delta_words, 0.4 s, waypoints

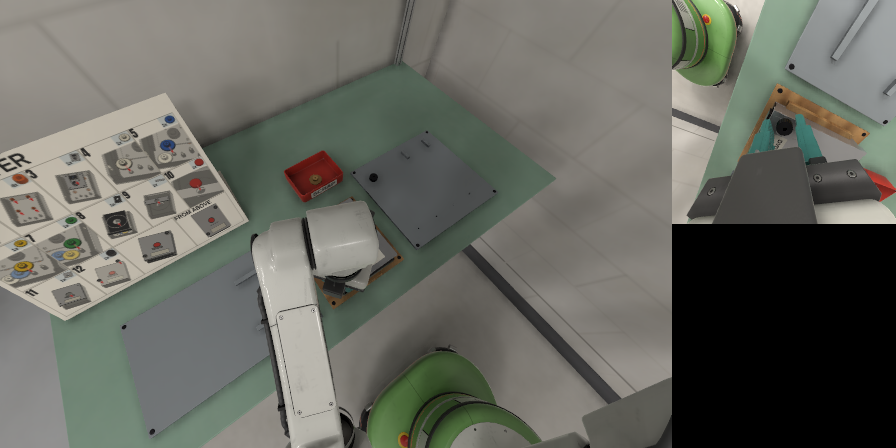R 7 484 109, -1 100 -1, -96 0 29, 33. Base. Head -34 64. Camera 542, 0 90 44, 100 0 0

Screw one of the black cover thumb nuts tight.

R right 0 cw 1 close 4 B500500500
